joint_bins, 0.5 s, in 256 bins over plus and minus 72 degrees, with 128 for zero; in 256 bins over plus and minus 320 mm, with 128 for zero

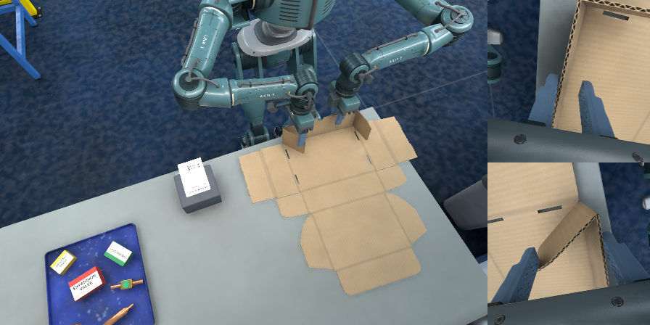R joints 79 39 -92 119 70 -86 -5, 397 -118 83, 14 -1 -99, -99 7 -14, 70. L joints 82 24 -97 114 72 -84 -3, 383 38 78, 14 0 -99, 99 -7 14, 25. Torso joints 385. Base. Camera 781 -430 876, -39 13 -91, 33 94 -1

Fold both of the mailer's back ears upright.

132 133 137 109 140 122 139 35 133 139 138 113 141 122 134 0 128 128 128 128
